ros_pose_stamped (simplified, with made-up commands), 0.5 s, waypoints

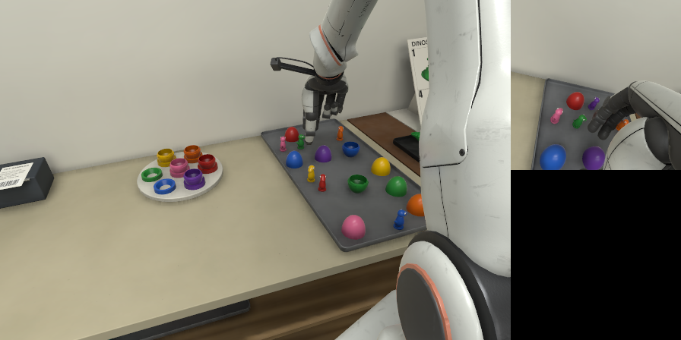R 627 -364 111, 6 7 -100, 69 -73 -1, 58, tips 21 27 177, 33 106 178, 9 106 178, -14 57 94, -30 55 85. Base. Camera 42 215 521, 70 -47 -55, -59 -81 -6
pose: {position: {x: 0.6273, y: -0.3637, z: 0.1106}, orientation: {x: -0.929, y: -0.368, z: -0.040, w: 0.021}}
gripper: {position: 0.0584}
thumb: {thumb_x: 0.0207, thumb_y: 0.0266, thumb_z: 0.1766}
index: {index_x: 0.0333, index_y: 0.1064, index_z: 0.1780}
middle: {middle_x: 0.0089, middle_y: 0.1063, middle_z: 0.1778}
ring: {ring_x: -0.0143, ring_y: 0.0569, ring_z: 0.0938}
little: {little_x: -0.0304, little_y: 0.0554, little_z: 0.0848}
base: {forward: 0.0000, left: 0.0000, turn_left: 0.000}

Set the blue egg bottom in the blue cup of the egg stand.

pose: {position: {x: 0.5908, y: -0.4624, z: 0.1042}, orientation: {x: -0.868, y: -0.496, z: -0.008, w: 0.006}}
thumb: {thumb_x: 0.0208, thumb_y: 0.0273, thumb_z: 0.1766}
index: {index_x: 0.0333, index_y: 0.1065, index_z: 0.1780}
ring: {ring_x: -0.0144, ring_y: 0.0570, ring_z: 0.0933}
little: {little_x: -0.0295, little_y: 0.0555, little_z: 0.0842}
